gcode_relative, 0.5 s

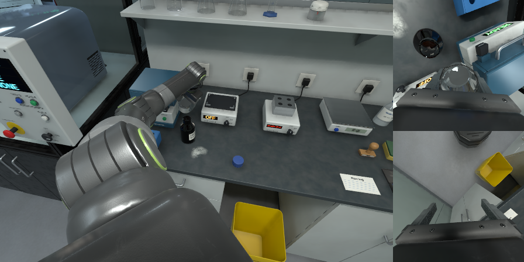R 642 -234 218, 0 0 -100, 0 100 0, 110. L 454 717 160, -3 40 -92, -33 86 38, 68. Camera 102 71 738, 38 58 -72, 84 -54 0

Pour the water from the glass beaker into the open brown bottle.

T2 G91 G1 X-7.9 Y-10.4 Z0.4 A11.8 B-5.4 C-0.6 S58.3
